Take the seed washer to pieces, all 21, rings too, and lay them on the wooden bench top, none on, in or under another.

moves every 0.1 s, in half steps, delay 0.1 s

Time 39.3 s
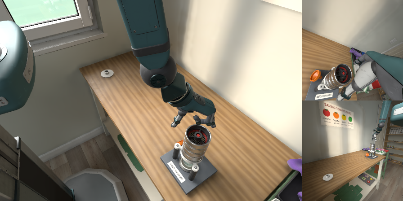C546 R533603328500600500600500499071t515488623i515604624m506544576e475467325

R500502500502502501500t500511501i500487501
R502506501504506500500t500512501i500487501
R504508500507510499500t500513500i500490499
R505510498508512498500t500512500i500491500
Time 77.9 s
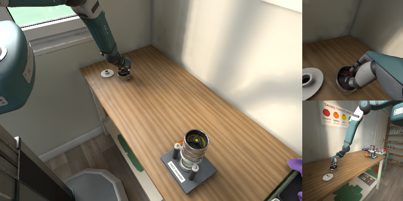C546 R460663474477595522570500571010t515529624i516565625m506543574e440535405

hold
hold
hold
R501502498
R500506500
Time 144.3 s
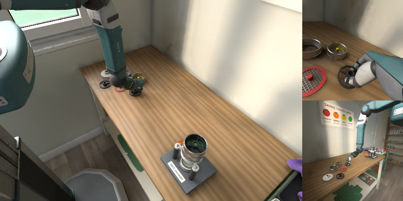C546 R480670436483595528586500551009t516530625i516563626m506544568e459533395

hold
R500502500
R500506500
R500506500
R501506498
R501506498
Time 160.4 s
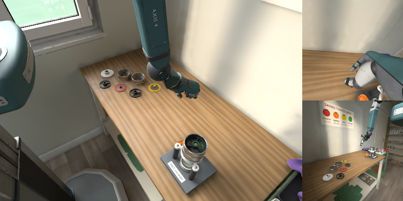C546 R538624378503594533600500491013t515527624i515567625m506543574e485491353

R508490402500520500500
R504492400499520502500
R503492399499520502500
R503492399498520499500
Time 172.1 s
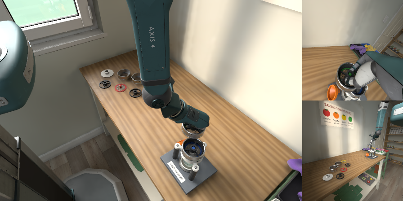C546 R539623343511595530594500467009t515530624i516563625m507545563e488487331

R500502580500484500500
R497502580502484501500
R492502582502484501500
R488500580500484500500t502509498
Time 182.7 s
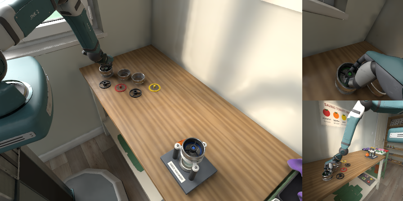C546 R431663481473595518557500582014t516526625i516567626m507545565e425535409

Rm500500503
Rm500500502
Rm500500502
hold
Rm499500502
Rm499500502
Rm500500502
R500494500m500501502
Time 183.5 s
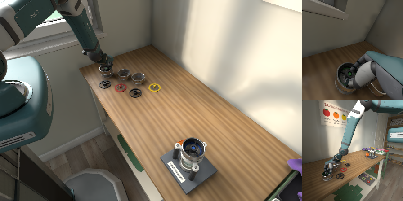C546 R431663481473595518557500582015t515526625i515568626m506543572e425535409

R500488500
R500482500499498497500
R500482500497496496500
R500488500497492494500
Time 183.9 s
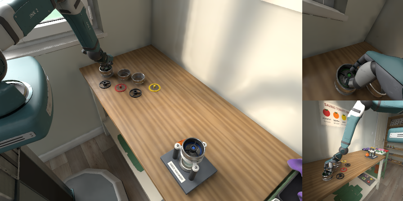C546 R431661481473595518556500583015t515526625i515568626m506544574e425533409

R497494501498490492500
R497496501496488491500
R497496501496486491500
R497496501496486491500
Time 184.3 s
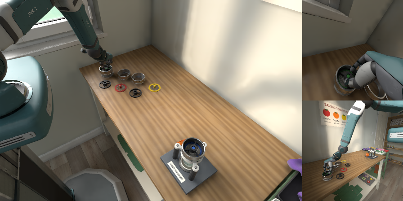C546 R431660481477596514550499586015t515526625i515568626m506544574e425531409

R497496501496488491500
R497496501496488491500
R497496501496486491500
R497496501497486489500
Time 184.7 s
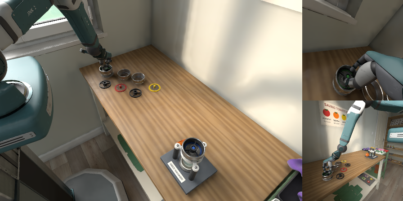C546 R431659481483598510542499591015t515526625i515568626m506544574e424530409

R497494501498486492500
R497494501498488492500
R497496501496488491500
R497496501496486491500
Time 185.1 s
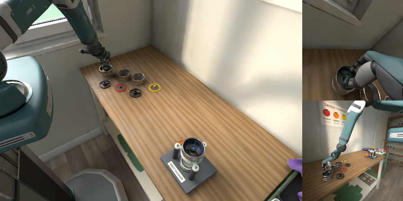C546 R431658481489599506533498594015t515526625i515568626m506544574e423529409

R496494503496486491500
R496494503498486492500
R497496501498488492500
R498498499497490494500
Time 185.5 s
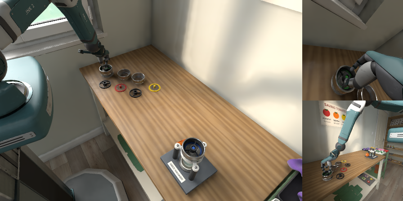C546 R430657481495600502523499597015t515526625i515568626m506544574e423528408

R498498499497492494500
R498498499498494495500
R500498500499496497500
R500500500
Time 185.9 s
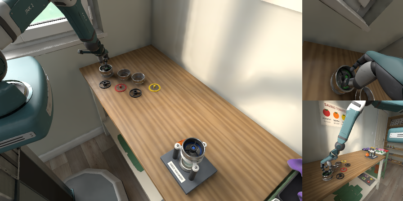C546 R430657481499600500517500599015t515526625i515568626m506544574e422528408

hold
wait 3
Rt500494501i500507501m500500506
Rt500482502i502520502m499504525
Rt500470500i501530499m498528544
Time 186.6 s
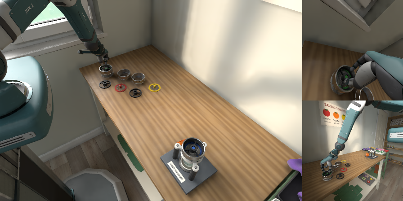C546 R430657481500600500516500599017t515524625i515570626m506544576e422528408

Rt500470497i505528497m496552541
Rt500479496i505518496m499552523
Ri504508498m501536506
Rm501517500
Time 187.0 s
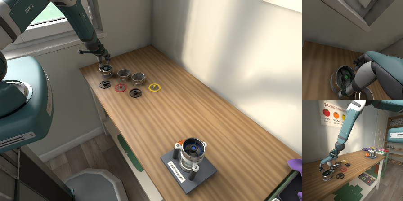C546 R430657481500600500516500599090t515492624i519603625m503589625e422528408

hold
hold
R500508500t500504501i500496501m500497500
R500518500
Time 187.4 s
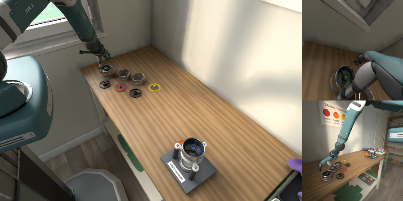C546 R430657481500600500516500599096t515487623i521606624m504606625e422528408

R500528500
R500532500
R501530498
R500520500
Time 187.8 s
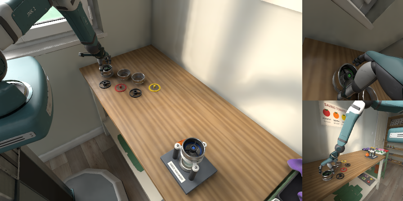C546 R430662481500600500516500599096t515491624i521602625m504603625e422532409

R500510500
hold
hold
hold
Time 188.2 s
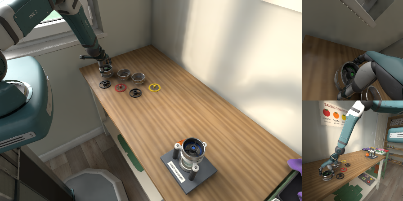C546 R430665481500600500516500599096t515491624i521602625m504603625e422535410

Rt500508500i500494500m500495500
hold
Rt500507500i500494500m500495500
Rt500507500i500494500m500495500
Rt500507500i500494500m500495500
Rt500502500i500499500m500495500
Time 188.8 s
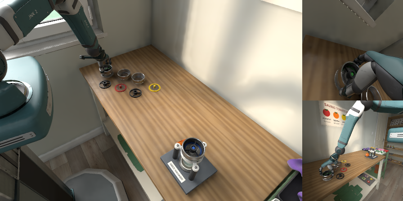C546 R430665481500600500516500599080t515500624i521594625m504597625e422535410

Rm500495500
Rt500507501i500495501m500499500
Rt500513501i500491501m500498500
Rt500520500i500488501m500496500
Rt501520500i500487501m500495500
hold
Rm500494500
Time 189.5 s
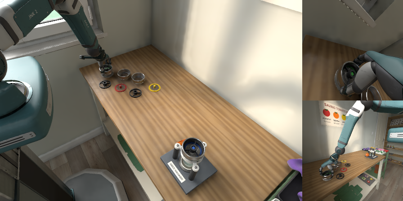C546 R430665481500600500516500599075t515503624i521593625m504593625e422535410

R500502500i499487500
R500504500
R500506500
R500510500
R502512501
R502508501
R503504499
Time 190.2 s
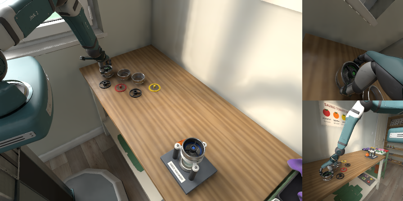C546 R430667481500600500516500599075t515503624i521592625m504593625e422537410

R501508498
R500510500
R501512498
R501512498
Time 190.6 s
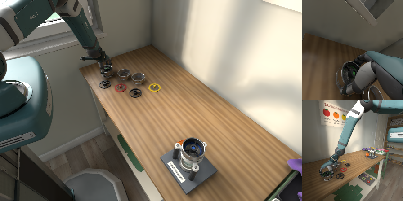C546 R430667481500600500516500599075t515503624i521592625m504593625e422537410

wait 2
R499510497
hold
R499506497t501517500i500489501m501496500
R501500498t501516500i500490501m501497500
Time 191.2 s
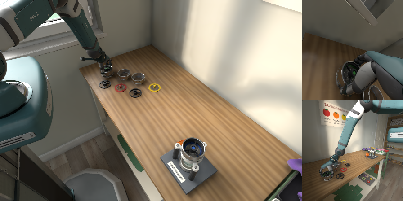C546 R430667481500600501516499599075t515503624i521592625m504593625e422538410

R499490497t501514500i499491501
R499476497
R500464504t501513500
R504462514t501512500m500497500
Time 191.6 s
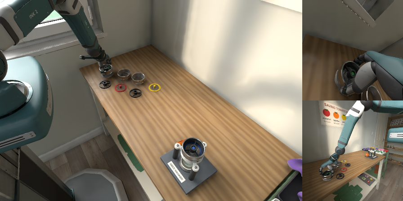C546 R430664481500600500516500599075t515503624i521593625m504593625e422535410

R508470527
R509482537
R510492544i500491500
R511498547t500512500
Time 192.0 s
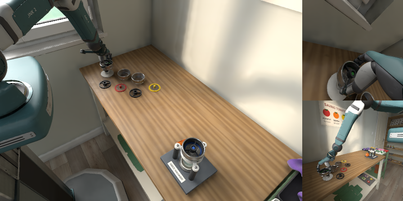C546 R431659487500600500517500599076t515503624i521593625m504593625e423533409

R511500547
R509498546i499492501
R509498546
R511500547
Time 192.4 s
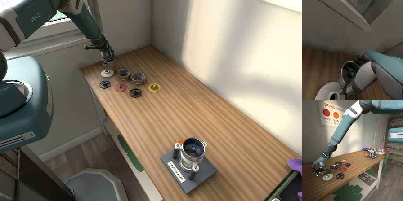C546 R433659497500600500517500599076t515503624i521593625m504594625e423539410

R510506544
R509516539
R505524528
R504530514
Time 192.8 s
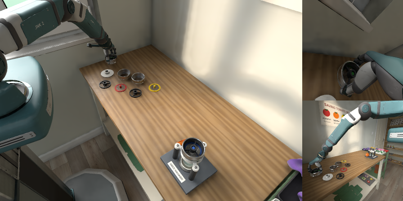C546 R435661505500600499517501599076t515503624i521593625m504594625e423549411

R500526504
R500520500
R500510500
hold
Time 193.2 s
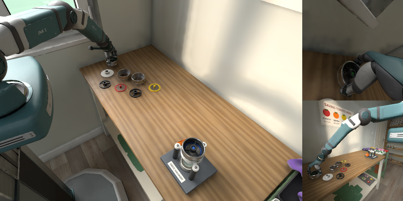C546 R435666507500600500517500599076t515503624i521593625m504594625e423557411

hold
R500498500
hold
R500500500500500500500
R500504500
R501504498
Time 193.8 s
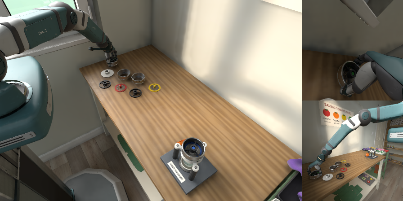C546 R435667507500600500517500599076t515503624i521593625m504594625e423558410

R501504498
R501504498
R500506500
R500508500
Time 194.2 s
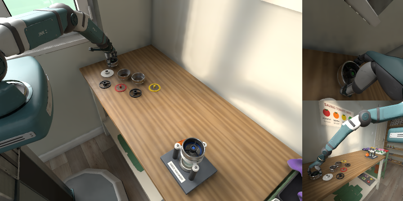C546 R436668507500600500517500599076t515503624i521593625m504594625e423559410

R501506498
R501504498
R501504498
R498506499
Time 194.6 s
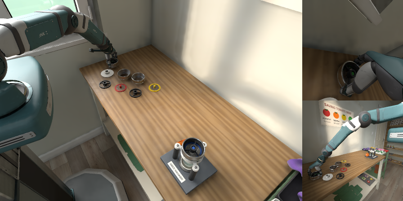C546 R436669506500600500517500599076t515503624i521593625m504594625e423561410

R498506499
R500500500
hold
hold
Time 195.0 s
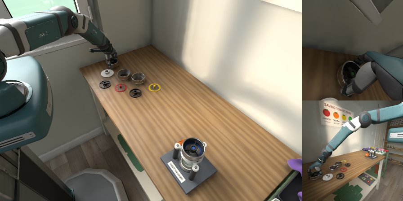C546 R436670507500600500517500599076t515503624i521593625m504594625e423561410

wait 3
Rt501509500i500494500m501498500
Rt500503500i500498500m500499500
Rt500499500i500501500m500501500
Rt500497500i500503500m500503500
Rt500495500i500505500m500505500
Rt500487499i500510499m500512500
Rt500490500i500507500m500508500
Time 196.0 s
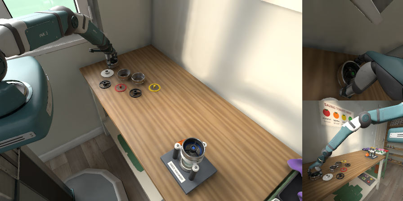C546 R436670506500600500517500599086t515498624i521598625m504598625e423561410

hold
hold
hold
R500498500
R500492500
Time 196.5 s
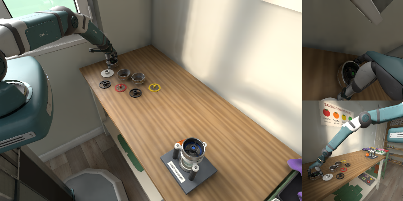C546 R436670506500600500517500599096t515489623i521604625m504605625e423561410

R501486498
R501476498
R501472498501502503500
R502474501502508505500
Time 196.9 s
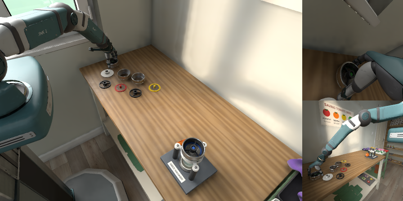C546 R436667506500600500517500599096t515489623i521604625m504605625e423558411

R503482499501514510500
R503486499503516511500
R503490499503516511500
R503490499503516511500
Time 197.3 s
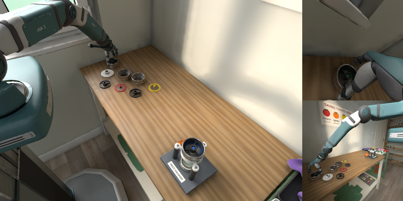C546 R436663506494600502525499597096t515489623i521604625m504605625e424553411

R503490499503516511500
R500492500503514511500
R500494500502512508500
R500494500502508505500
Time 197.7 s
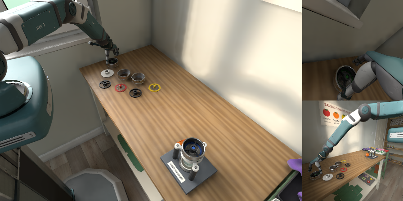C546 R436661506487599505536500593096t515489623i521604625m504605625e424551411

R503496499500506504500
hold
R500498500
hold
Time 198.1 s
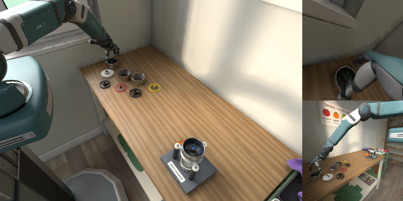C546 R436660507484598507540500592096t515489623i521604625m504605625e424550411

hold
hold
Ri499500500m500493500
Ri497501499m500468494
Rt501499500i496501499m501446472
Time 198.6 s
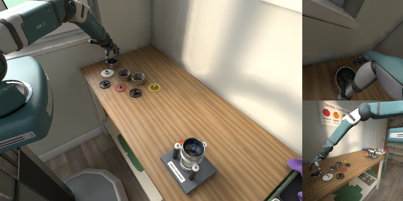C546 R436660507484598506540500592096t515489623i520604625m504600625e424550411

Ri496502499m502451455
Rt500499500m500474462
hold
Ri499502499m501499491
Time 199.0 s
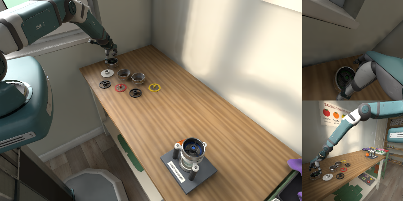C546 R436660507484598507540500592071t515488623i516605624m506544580e424550411

hold
Rt500505501i499495501
R501500498502502501500t500511501i499487501
Rt500515501
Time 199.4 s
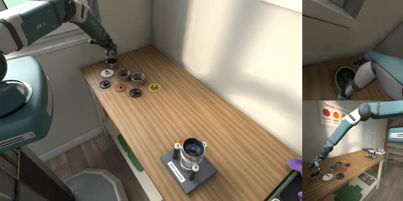C546 R436660507484598507540500592065t515491624i515599626m506544575e424550411

R501502498501504503500t500513500i500492499
R500504500503506504500t500512500i500492499m500500499
R501504498503506504500t500513500i500489500
R503502499503506504500t500513500i500488500
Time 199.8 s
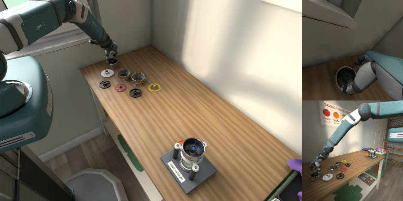C546 R436661507482598509543500590042t515508624i515586625m506544574e425550411

R503502499503508506500t500511500i500488500
R500504500503508506500t500509500i500488500
R500504500503508506500t500508500i500495500
R501502498504508505500t500502500i500495500
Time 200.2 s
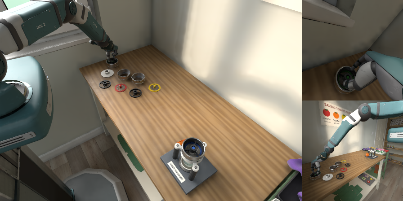C546 R436661507479597512548500588021t515522625i515571626m506544574e425550411

R501502498503508506500t500503500
R501504498502506505500t500502499i500495499
R501506498502506505500t501507498i501492498m500500498
R501504498504506505500t500502500i500497500m500499500
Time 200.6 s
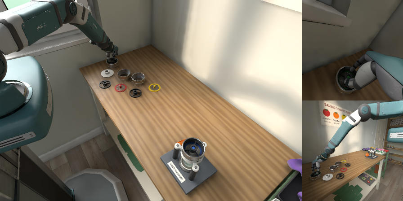C546 R436662506476596515552500585014t515526624i515567625m506544574e425550411

R501502498504506505500t500504499i500496499m500500499
R501502498503506504500t500506499i501494499m500500497
R502502501501504503500t500498501i500504501m500500501
R500502500501502503500m500500502
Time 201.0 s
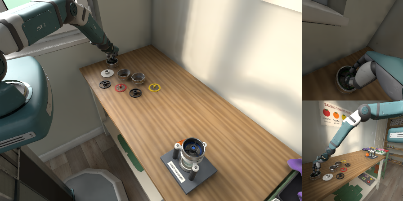C546 R436663506474595518556500583005t516531623i516560624m506544571e425551411

Ri499506501
hold
R501498498500500500500
hold
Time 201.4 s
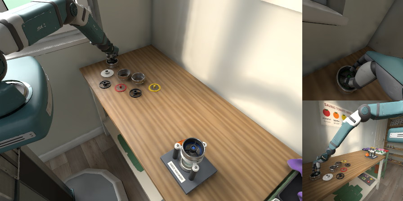C546 R436663506473595518556500583014t515527625i515567625m506544574e425551411

R502500501
hold
R500500500
hold
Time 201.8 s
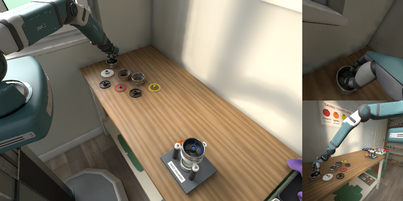C546 R436663506473595518556500583014t515526625i515567625m506544574e425551411

R500502500
R500508500
R500510500
R500510500
R500508500
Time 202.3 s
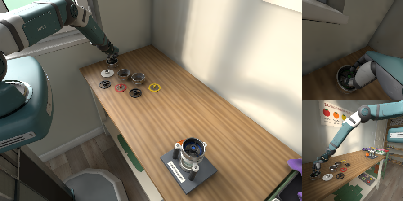C546 R436664507473595518556500583014t515526625i515567625m506544574e425552411

R500508500
R500508500
R501510498
R501510498
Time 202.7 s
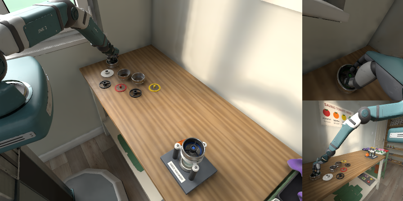C546 R436666507473595518556500583014t515526625i515567625m506544574e425554410

R501508498
hold
hold
hold
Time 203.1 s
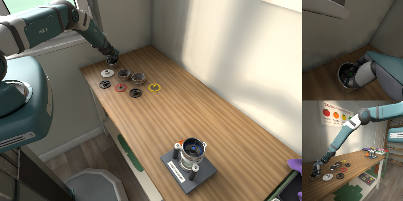C546 R436667506473595518556500583014t515526625i515567625m506544574e425556410

Rt500506500i500495500
hold
Rt500506500i500495500
Rt500502499i500498499
Rt500506498i501494498m500500499
